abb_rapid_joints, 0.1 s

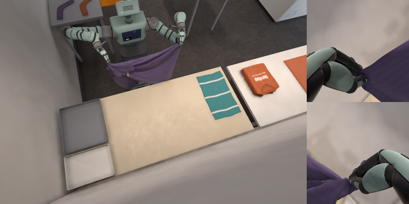R joints 140 106 -97 127 -119 59 -144, 478 -264 475, 55 12 -83, 81 17 56, 0, tips 15 39 102, 18 44 105, 6 43 104. L joints 65 52 23 118 106 -139 70, 484 327 484, 55 -10 -83, -82 14 -56, 0, tips 16 -36 103, 19 -48 106, 7 -45 105. Torso joints 227. Base. Camera 1217 -166 1430, -32 13 -94, 31 95 3
T_ROB_R: MoveAbsJ [140.0,106.0,-96.6,126.7,-119.4,58.6,-144.2], vmax, fine, tool0;
T_ROB_R: g_MoveTo 0.0;
T_ROB_R: Set_thumb [15.1,39.0,102.2];
T_ROB_R: Set_index [17.9,43.9,104.7];
T_ROB_R: Set_middle [5.5,43.3,103.9];
T_ROB_L: MoveAbsJ [65.5,51.7,22.9,117.6,106.1,-138.5,69.7], vmax, fine, tool0;
T_ROB_L: g_MoveTo 0.0;
T_ROB_L: Set_thumb [16.1,-36.2,102.6];
T_ROB_L: Set_index [18.9,-48.3,105.8];
T_ROB_L: Set_middle [7.4,-45.1,104.7];
Set_torso [227.4];
Set_base [0.0,0.0,0.0];

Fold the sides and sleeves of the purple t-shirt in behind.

T_ROB_R: MoveAbsJ [136.9,106.6,-99.0,130.5,-124.0,57.7,-139.4], vmax, fine, tool0;
T_ROB_R: Set_thumb [17.3,65.6,85.5];
T_ROB_R: Set_index [15.9,23.6,92.8];
T_ROB_R: Set_middle [4.1,35.6,99.7];
T_ROB_L: MoveAbsJ [59.6,49.0,24.2,120.6,105.4,-138.6,68.6], vmax, fine, tool0;
T_ROB_L: Set_thumb [17.3,-64.1,86.0];
T_ROB_L: Set_index [15.7,-24.5,93.1];
T_ROB_L: Set_middle [4.5,-34.0,98.5];
